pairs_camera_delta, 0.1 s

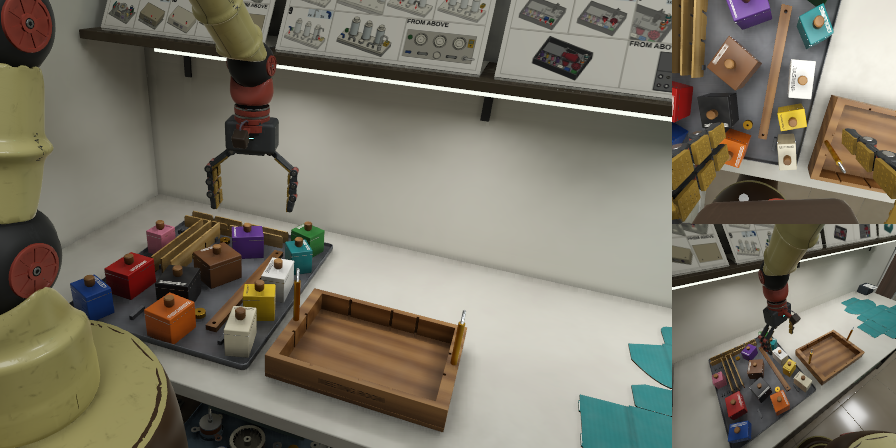R -163 -32 1050, -6 90 44, 100 8 -4, 132. Base. Camera 1545, 6 -89 -45

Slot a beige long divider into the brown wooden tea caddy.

position x=-24 y=-3 z=+30 rotation rx=+0.7 ry=-5.6 rz=-2.2 grip=+1 | base forward=+0 left=+0 turn_left=+0.0
